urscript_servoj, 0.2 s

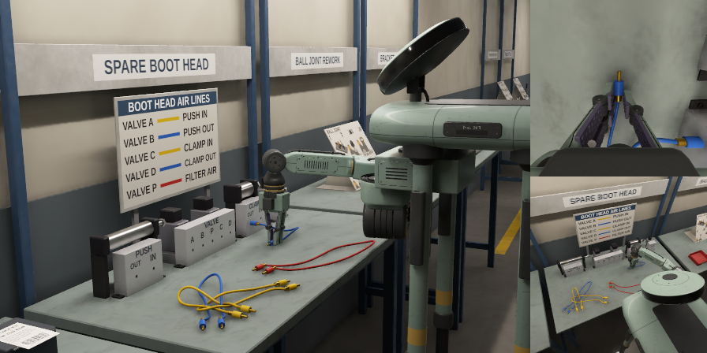R joints 80 98 -80 113 102 -95 -53, 640 -165 18, 0 3 -100, 100 -4 0, 13. Torso joints 606. Base. Camera -280 1595 576, 47 -87 -18, -88 -47 -2
servoj([1.3897, 1.7050, -1.3975, 1.9649, 1.7844, -1.6599, -0.9336])
rq_move(227)
set_torso([0.606])
set_base([0.000, 0.000, 0.0000])

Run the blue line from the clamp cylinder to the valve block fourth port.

servoj([1.3894, 1.7361, -1.3691, 1.9504, 1.8225, -1.6755, -0.9384])
rq_move(255)
set_torso([0.607])
set_base([0.000, 0.000, 0.0002])
